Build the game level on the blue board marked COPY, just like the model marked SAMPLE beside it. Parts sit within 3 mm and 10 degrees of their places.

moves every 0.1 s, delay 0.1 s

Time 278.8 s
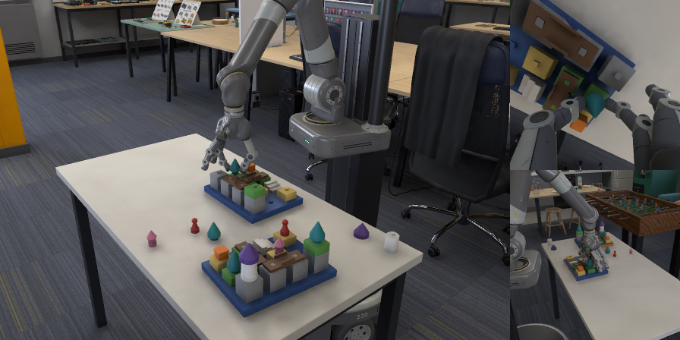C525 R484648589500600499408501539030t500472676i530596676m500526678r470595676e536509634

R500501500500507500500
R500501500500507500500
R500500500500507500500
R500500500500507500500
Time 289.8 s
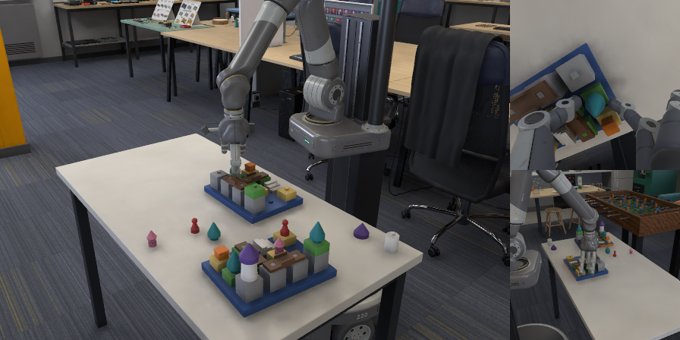C525 R484649589499600499491500600046t500464676i530625657m500534678r470622659e538509631

R500480500
R500476500
R502473500
R507471495
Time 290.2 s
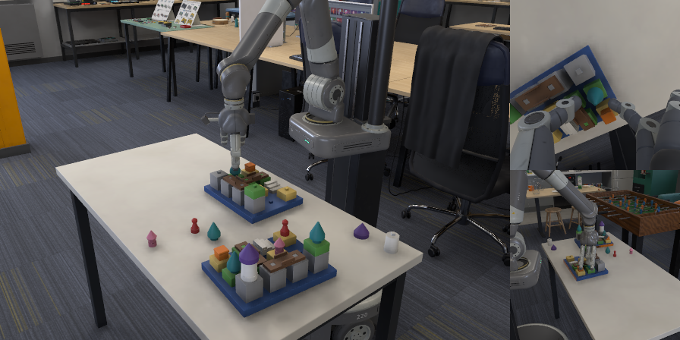C525 R484640589499600499491501600046t500464676i530624657m500534678r470622659e543507635

R514472488500498500500
R523482480500494500500
R530494474500490499500
R532501473501486499500
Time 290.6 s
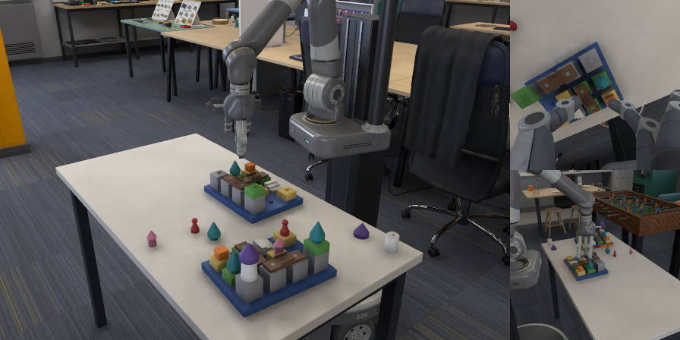C525 R490629584498600499487501599046t500464676i530624657m500534678r470622659e551506640

R531503474500483500500
R530504475500482500500
R528503476500482499500
R527503476500482499500
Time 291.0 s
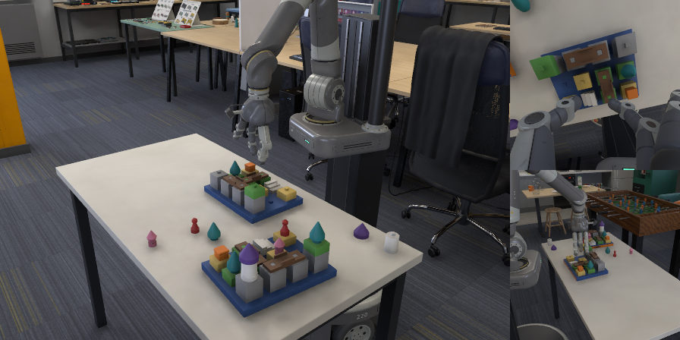C525 R504630572499600500463500593046t500464676i530624657m500534678r470622659e552506638

R528503476499482500500
R528503476499481500500
R528502477500481499500
R528502476500482499500
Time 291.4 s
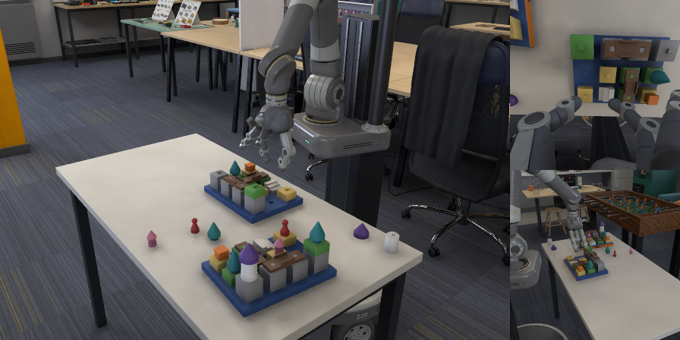C525 R516631562499600499438500578046t500464676i530624657m500534678r470622659e552506634

R528502475499482500500
R528503475499482500500
R528503475500482500500
R528504476500482499500
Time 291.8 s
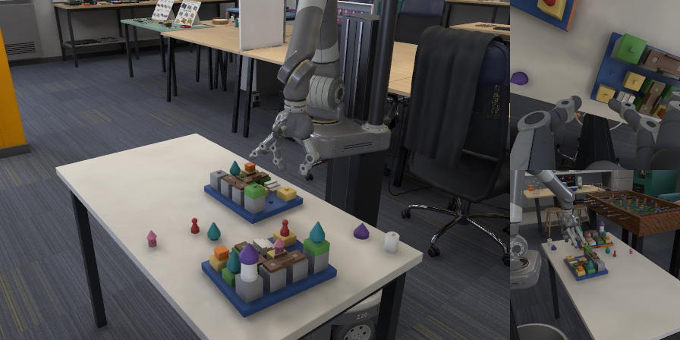C525 R529632551499600499418500558046t500464676i530624657m500534678r470622659e551507629

R528504476499482499500
R528503477499482500500
R530502476500482500500
R529502476500482500500
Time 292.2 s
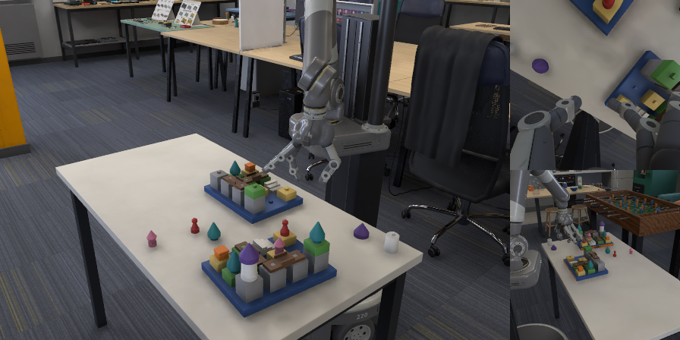C525 R541634540500600499406500533046t500464676i530624657m500534678r470622659e549510621

R528504476500482500500
R529504476499482499500
R529504476499482499500
R528503476500482500500
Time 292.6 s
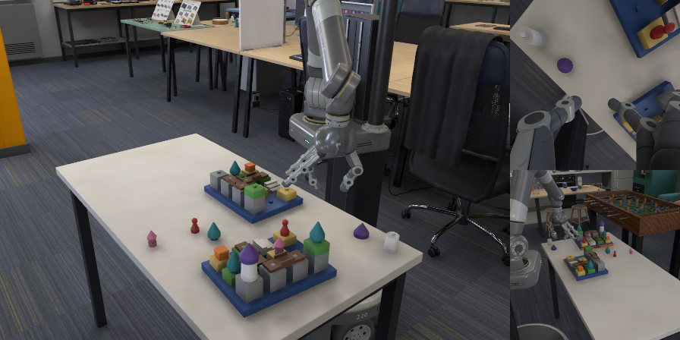C525 R554636529500600500400500505046t500464676i530624657m500534678r470622659e548513612

R529502475500482500500
R529503475499482500500
R529504475499482500500
R530504474499483500500
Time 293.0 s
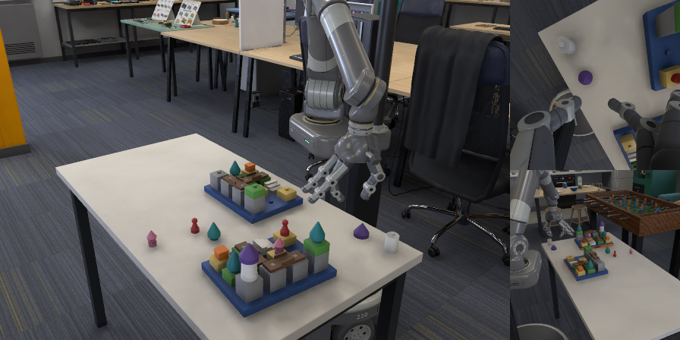C525 R567637518500600500403500477046t500464676i530624657m500534678r470622659e548518601

R531504473500485499500
R529504475500490499500
R526505478499494500500
R522510483499497500500
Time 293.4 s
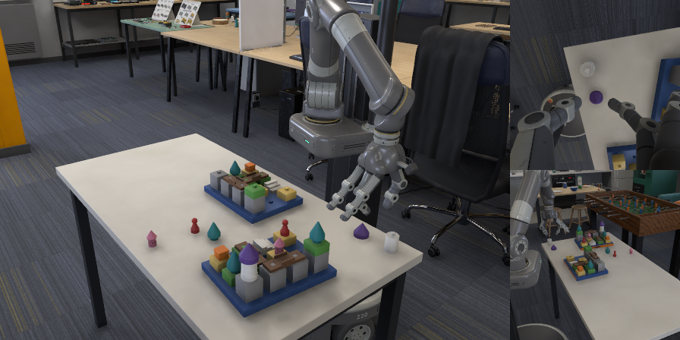C525 R580639507500600500410501456046t500464676i530624657m500534678r470622659e551526589

R517515487
R509517491
R505516495
R502513498
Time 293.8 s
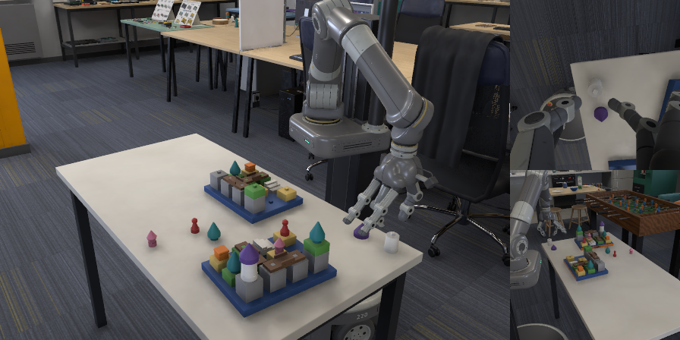C525 R588645500500600500411500454046t500464676i530624657m500534678r470622659e554532582

R500510499
hold
R500501501
hold
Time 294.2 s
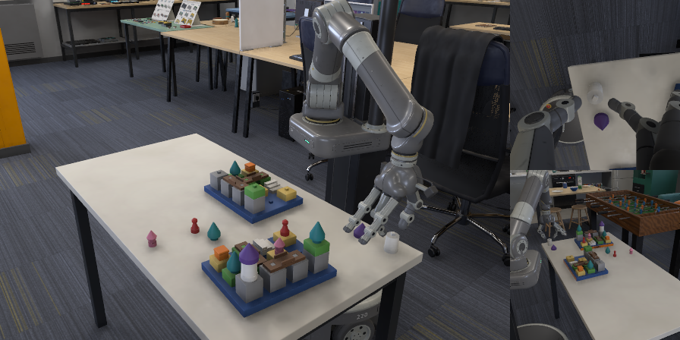C525 R588649500500600500411500454046t500464676i530624657m500534678r470622659e554534580

hold
hold
R500503500
R501506499
R501508498
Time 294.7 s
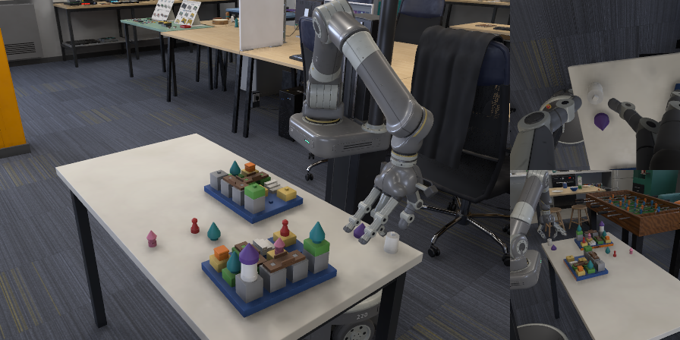C525 R588650500500600500411500454046t500464676i530624657m500534678r470622659e554534580

R501509498
R501511499
R500512500e497506495
R499510500
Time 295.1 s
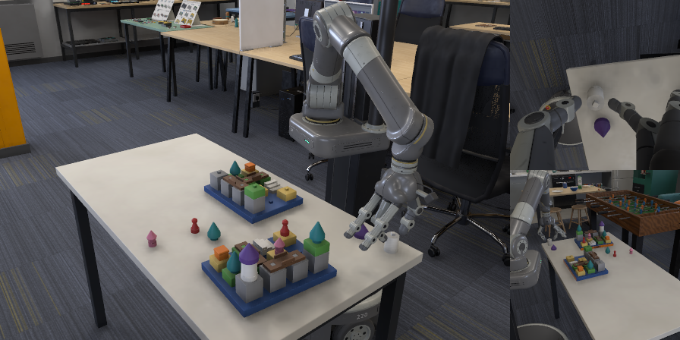C525 R589654499500600500411500454046t500464676i530624657m500534678r470622659e555536578

R500507500
R501504501
hold
hold
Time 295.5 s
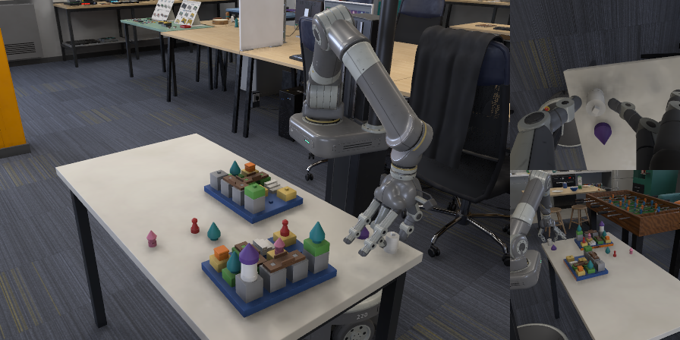C525 R589658499500600500411500454046t500464676i530624657m500534678r470622659e554538576

R500500500
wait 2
Rt500504500m500496500r500502498
Rt500505500m500495500
Rt500505500m500495500
